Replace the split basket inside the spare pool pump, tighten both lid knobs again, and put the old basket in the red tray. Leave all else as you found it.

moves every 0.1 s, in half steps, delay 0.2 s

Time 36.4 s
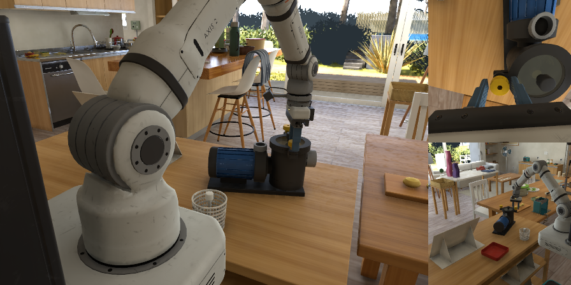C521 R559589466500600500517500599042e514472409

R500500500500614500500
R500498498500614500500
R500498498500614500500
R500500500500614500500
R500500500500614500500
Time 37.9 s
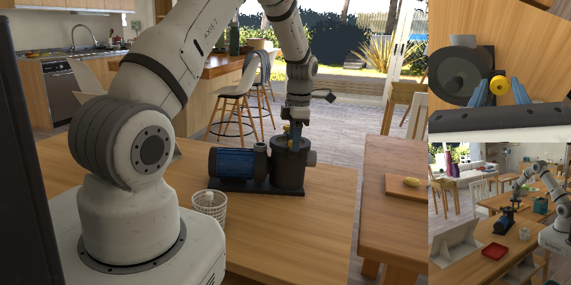C521 R559589466499600500485500401042e514473409

R498498500500614500500
R498498500500614500500
R500498500500614498500
R500500500500614498500
R500500500500614500500
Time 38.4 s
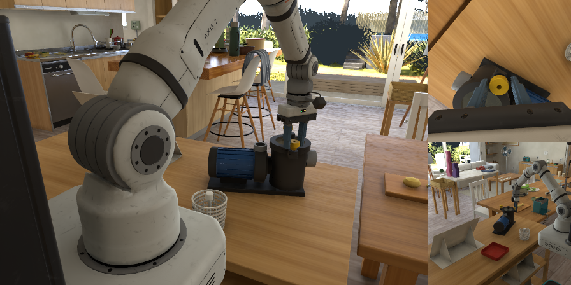C521 R559589466499600500407500463042e513473409

R500500498500606500500
R500500498500568500500
R500500500500526500500
hold
hold
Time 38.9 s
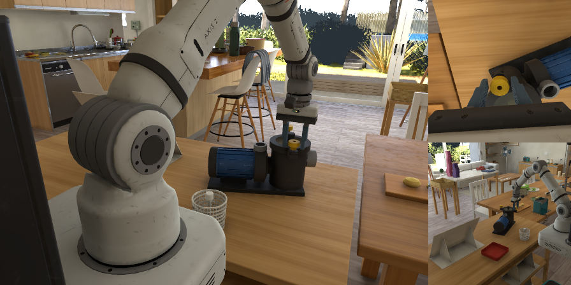C521 R559589466500600500410500543042e513472409

R498500500500500500460
R498498500500500500460
R500498500500500500460
R500500500500500500465
R500500500
hold
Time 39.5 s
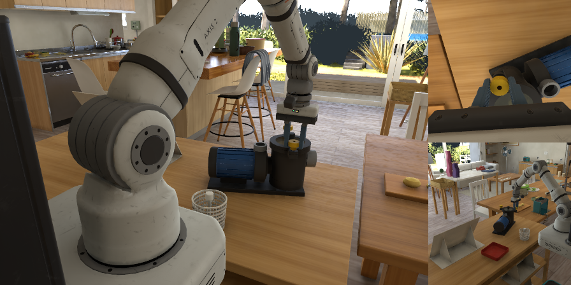C521 R559589466500600500410500543032e513472409

R500500500500492500500
R500500500500454500500
R500500500500412500500
R500500500502390500500
R500500500502386500500
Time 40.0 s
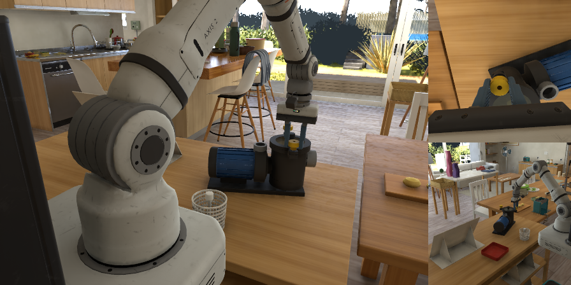C521 R559589466500600500405500531031e513473409

R500500500500386500500
R500500500500386500500
R498500500500386500500
R498500500500386500500
R498500500500386500500
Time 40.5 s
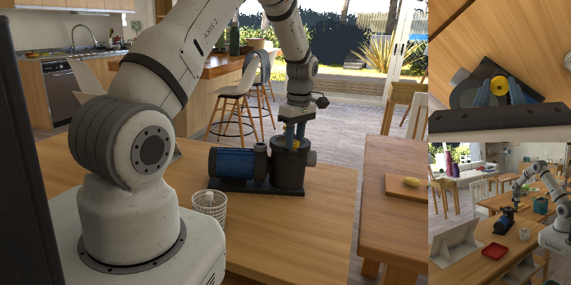C521 R559589466500600501424500435031e514472409

R498500500500386500500
R498500500500384500500
R498500500500384500500
R498500500500386500500
R498500498500386500500
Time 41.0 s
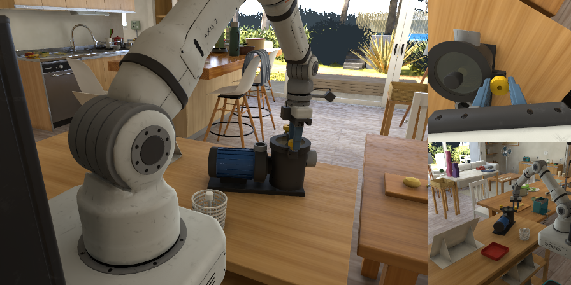C521 R559589466500600500518500402031e513472409

R498500498500386500500
R498500498500386500500
R498500498500386500500
R498500498500386500500
R498500498500386500500
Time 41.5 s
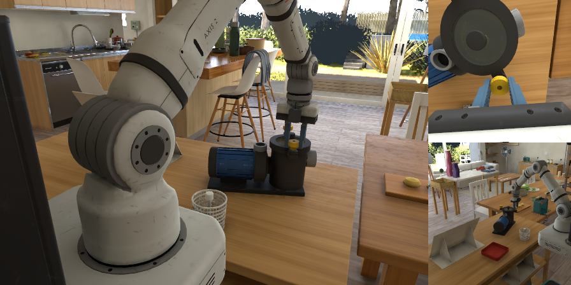C521 R559589466500600500594500465031e513472409

R500500498500386500500
R500500498500386500500
R500500498500386500500
R500500498500386500500
R500500498500384500500
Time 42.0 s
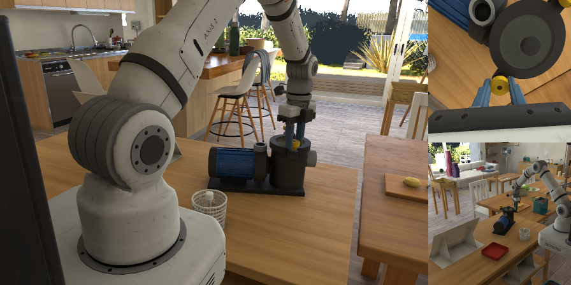C521 R559589466500600500577500563031e513472409

R502500498500384500500
R502500498500386500500
R502500500500386500500
R500500500500394500500
R500500500500432500500
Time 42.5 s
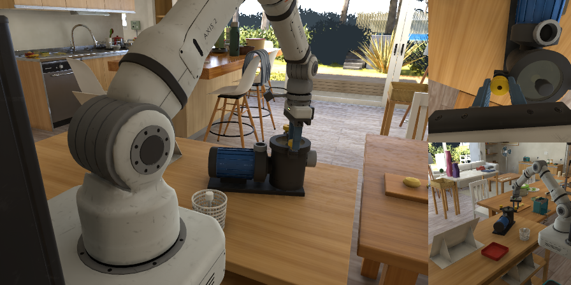C521 R559589466500600500484500599031e513472409

R500500500500474500500
hold
hold
R500500500500500500514
R500500500500500500511
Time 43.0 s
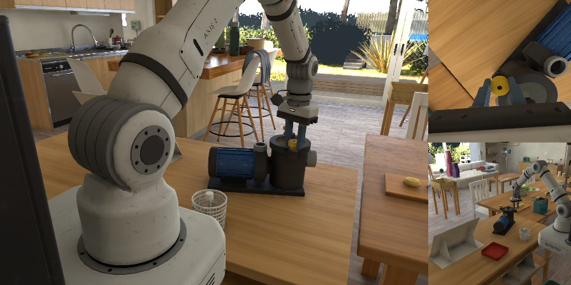C521 R559589466500600500438500578031e513472409

hold
hold
R500500500500506500500
R500498500500540500500
R500498500500578500500
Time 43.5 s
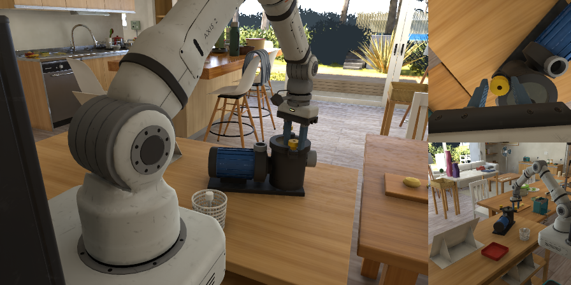C521 R559589466500600500438500579042e513472409

R502498500500598500500
R502500500500600500500
R500500500500600500500
R498500500500600500500
R498500500500600500500
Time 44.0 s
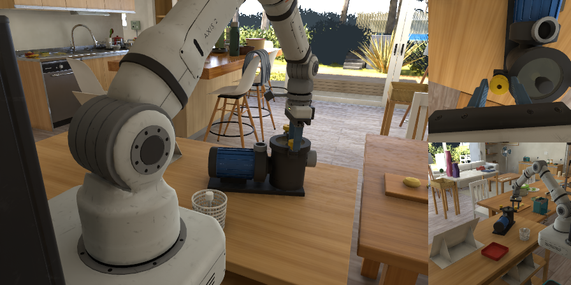C521 R559589467500600500507500600042e514472409

R500500498500600500500
R500500498500600500500
R500498500500600500500
R500500500500600500500
R500500500500594500500
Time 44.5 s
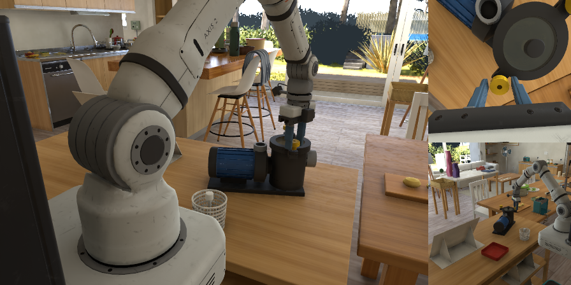C521 R559589466500600500583500555042e513472409

R500500500500560500500
hold
R498500500500504500500
hold
hold
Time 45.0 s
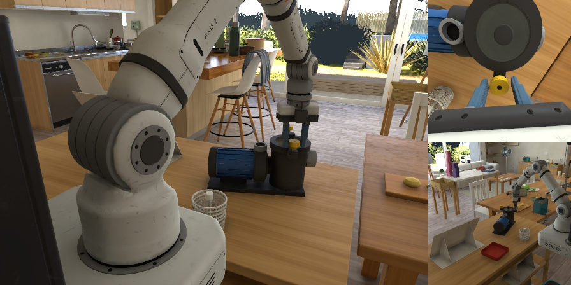C521 R559589466500600500600500504042e513472409

R500498500500500500460
R500500500500500500460
R500500500500500500460
R500500498500498500462
hold
hold
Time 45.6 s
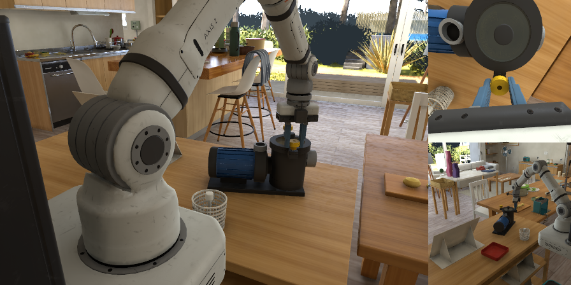C521 R559589466500600500600500504030e513472409

R500498500500494500500
R500498500500460500500
R500498498500422500500
R500498498500404500500
R498498498498400500500
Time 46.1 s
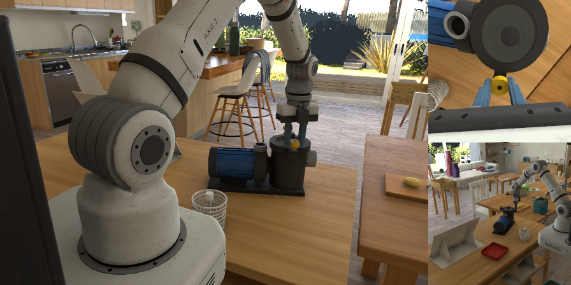C521 R559589466500600500597500524030e513472409

R498498498500400500500
R498498498500400500500
R500498498498400500500
R500498498500400500500
R500498500500400500500
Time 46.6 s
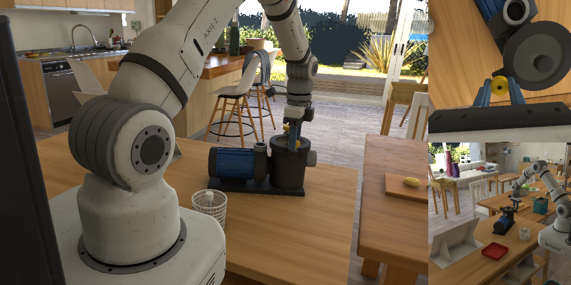C521 R559589466500600500541500591030e513472409

R500500500500398500500
R500500500500398500500
R500498500500406500500
R500494500500440500500
R500490498
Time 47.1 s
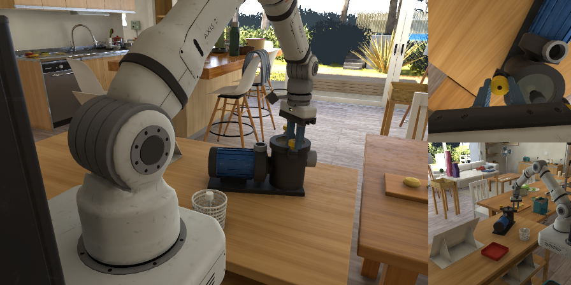C521 R559589467500600500453500588030e513472409

hold
hold
hold
R498484498500504500500
R500472490500516500500
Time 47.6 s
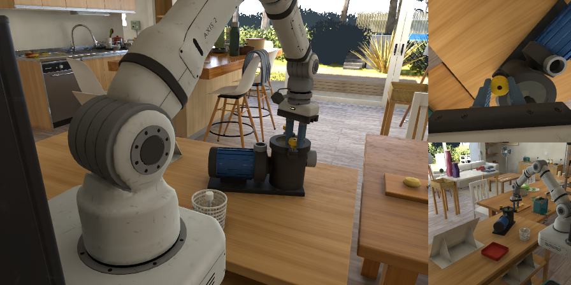C521 R559587466500600500438500578030e513472409

R510474471500544500500
R518486453500572500500
R525498436500594500500
R528506424500608500500
R530516422498614500500
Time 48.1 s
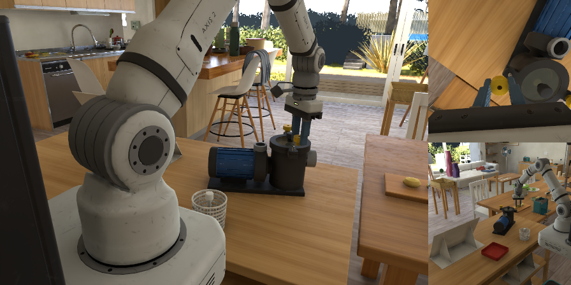C521 R562583459500600500472500596030e513468404

R531526427498614500500
R527544438498614500500
R519560447500614500500
R512572460500614500500
R511578467500616500500
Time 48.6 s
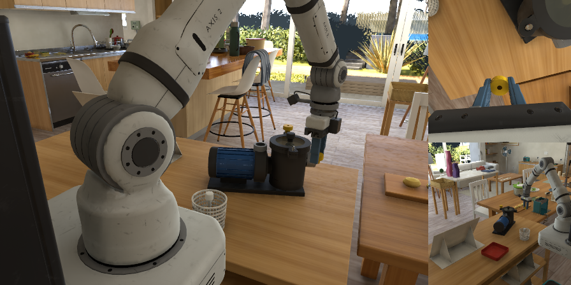C521 R569591441500600499568500573030e518467397

R509584477498616500500
R508588481498616500500
R507588487500616500500
R506586491500614498500
R503578496500598498500
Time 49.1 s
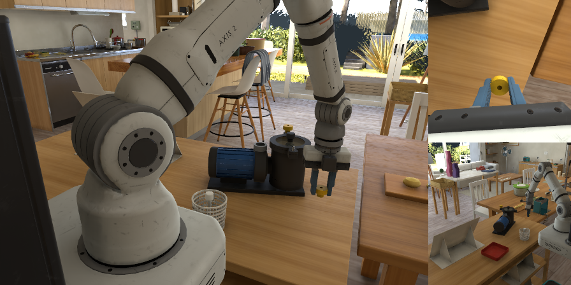C521 R572613433499600499597500477030e528477400

R500570500500576500500
R500552500500544500500
R500536498
R500518498
hold
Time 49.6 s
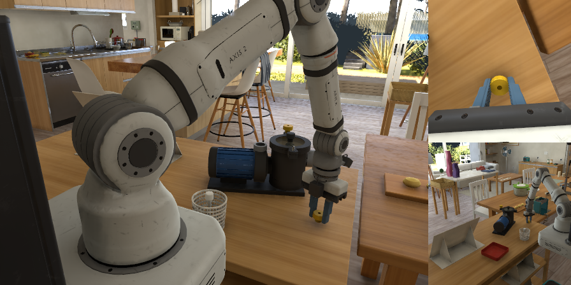C521 R572631433499600499561500421030e536490405

hold
hold
R498498500500500500521
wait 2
R500500500
hold
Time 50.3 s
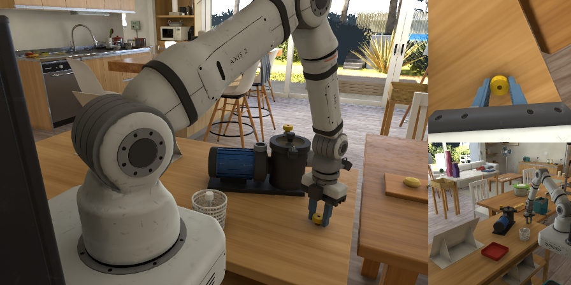C521 R572632433499600499561500421037e537492405

hold
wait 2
R500466500500506500500
R500428502500516500500
R498396508500544500500
R496386518500572500500
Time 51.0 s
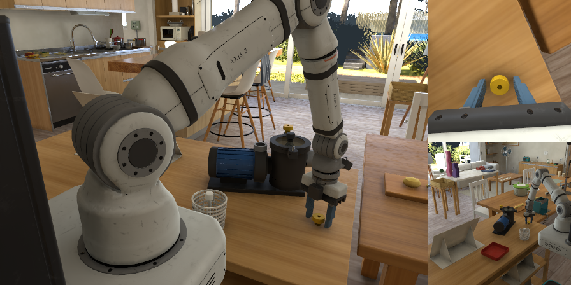C521 R572630433499600499560500420051e536490405

R497384534500588500500
R494390552500592500500
R492402570500592500500
R493414584500592500500
R493428596500592500500
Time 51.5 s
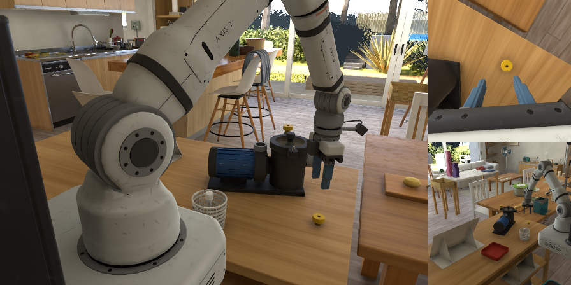C521 R571601440500600500502500400051e524473400

R493440607502590500500
R489452614502590500500
R486462618500592500500
R485470624500592500500
R485474625502592500500
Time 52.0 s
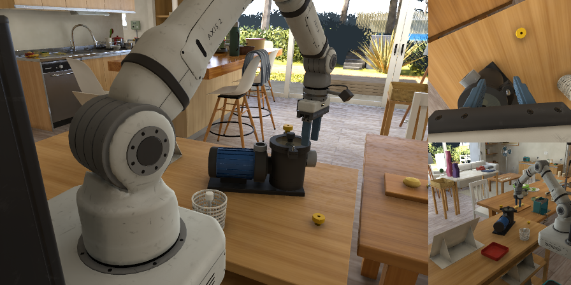C521 R569583466500600501428500431051e517473407

R485480625502590500500
R486488620502586500500
R489506596500574500500
R493520564500556500500
R496518530502532498500
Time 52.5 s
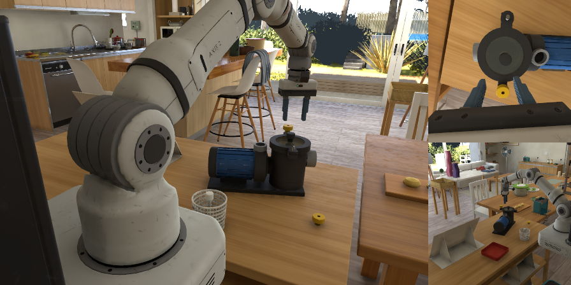C521 R565576498500600500400500506051e516491424

R498506508502512498500
hold
hold
R503524505
R503546507
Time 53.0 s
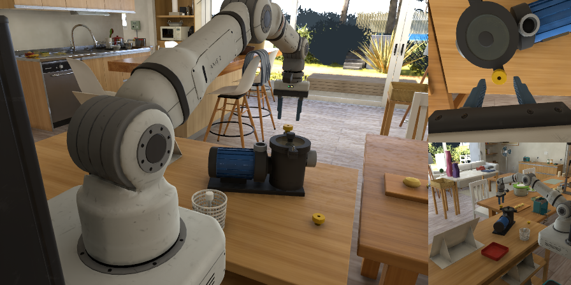C521 R563579507500600500405500532051e516500429

R501552504
R500538500
R498520498
hold
hold
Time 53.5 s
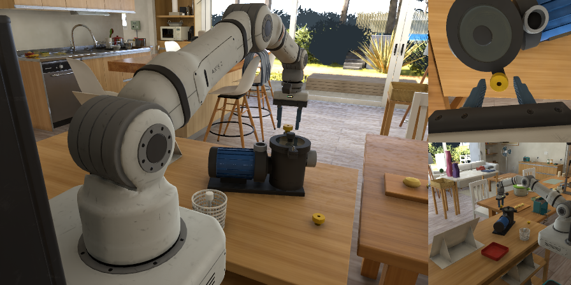C521 R564588508500600500405500532051e517505431

hold
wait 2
R500500500500500500460
R500500500500500500460
R500498500500500500460
R500498500500500500460
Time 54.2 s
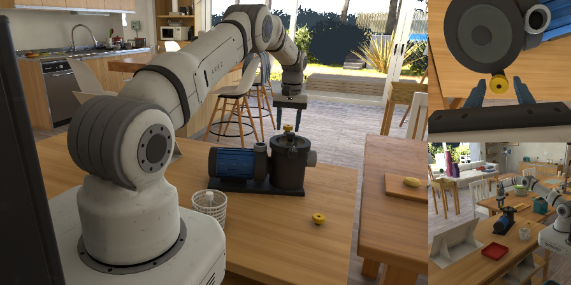C521 R564589508500600501405500532050e517505431

R500498500500500500464
R498500500
hold
hold
R498500500500474500500
R498500500500430500500
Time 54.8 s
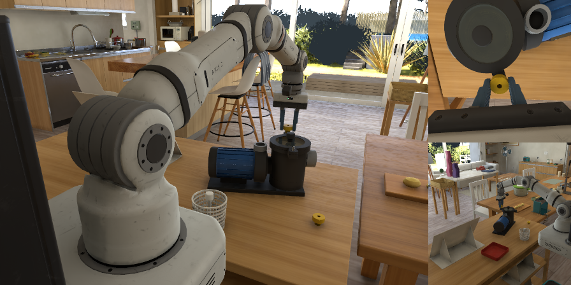C521 R564589508500600501405500532031e517505431

R498500500500398500500
R500500500500388500500
R500500500500386500500
R502500500500386500500
R502500498500386500500
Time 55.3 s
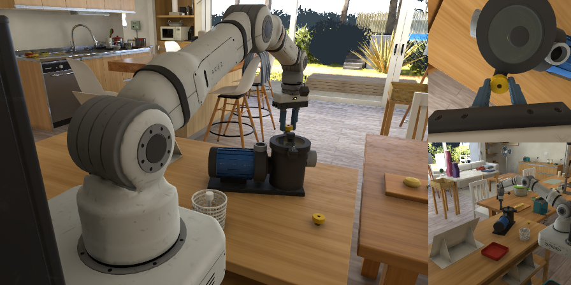C521 R564589507500600501408500460031e517505431

R504500499500386500500
R504500499500386500500
R506502501500386500500
R506502501500386500500
R506502501500386500500
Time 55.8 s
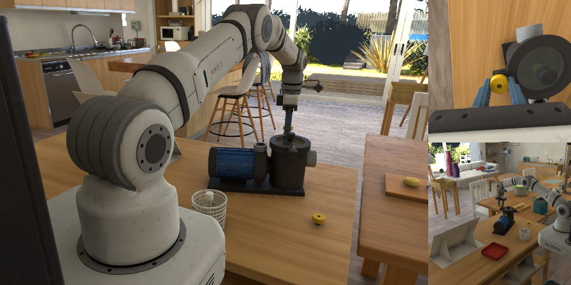C521 R563589507499600500488500401031e517505431

R505502503500386500500
R505502503500386500500
R505502503500384498500
R505502503500384498500
R505502505500386500500
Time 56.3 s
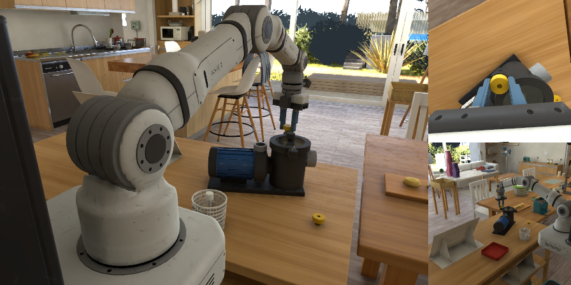C521 R564589506499600499580500439031e517505431

R505500505502386500500
R503500505502386500500
R503500505502386500500
R503500505502386500500
R501500504502386500500
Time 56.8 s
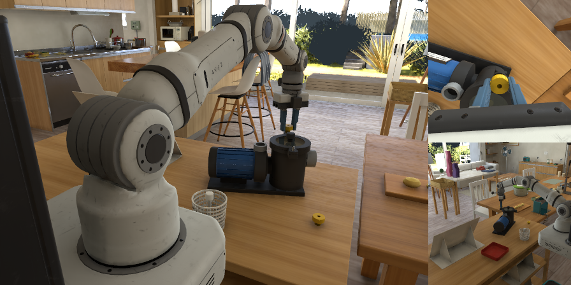C521 R564589507500600499592500538031e517505431

R501502504502386500500
R501502504500386500500
R499502504500386500500
R499502504500386500500
R500502502500386500500
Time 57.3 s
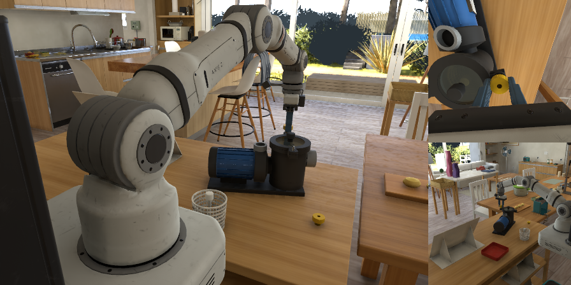C521 R564589507501600499514500599031e517505431

R500502502500384500500
R500502500500410500500
R500502500500454500500
hold
hold
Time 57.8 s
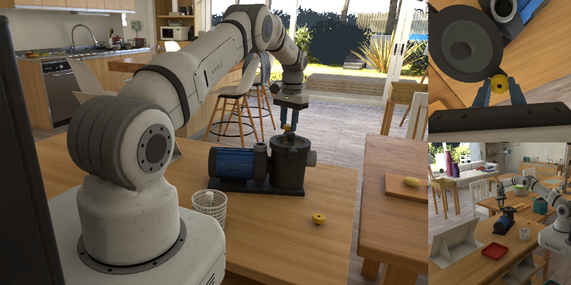C521 R564589507501600500430500572031e517505431

hold
R500502500500502500514
R500502500500502500511
hold
hold
R500498500500524500500
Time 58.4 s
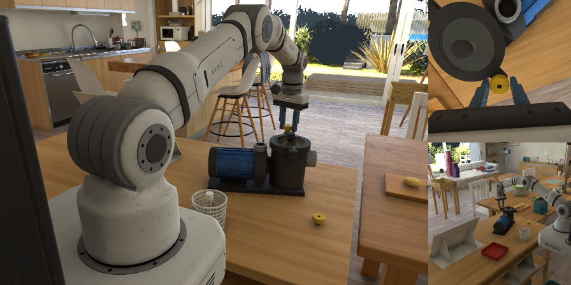C521 R564589508501600500429500570043e517505431

R500498500500568500500
R500498498500602500500
R500498498500614500500
R500500500500614500500
R500500500500614500500
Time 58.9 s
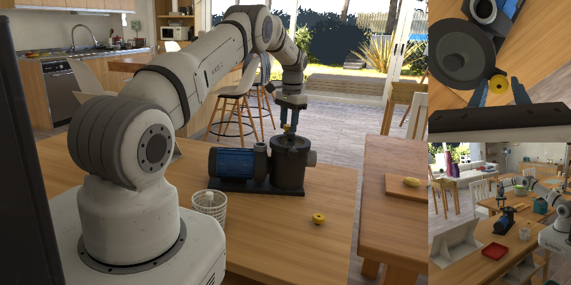C521 R564589507501600500464500593042e517505431

R500500500500614500500
R500500498500614500500
R500500498500614500500
R500500500500614500500
R500500500500614500500
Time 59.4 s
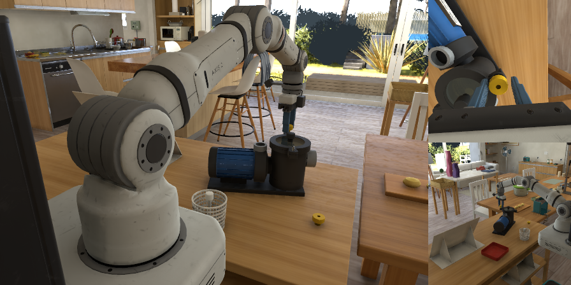C521 R564589507501600499562500578042e517505431

R498500500500614500500
R498500498500614500500
R498498498500614500500
R500500498500614500500
R500500500500614500500
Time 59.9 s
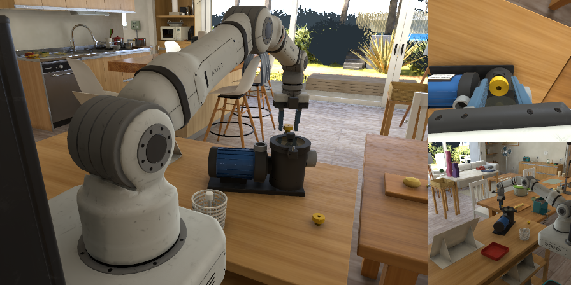C521 R564590507500600499599500486042e517505431

R500500500500614500500
R500498500500614500500
R500500500500614500500
R500500500500614500500
R500500500500614500500
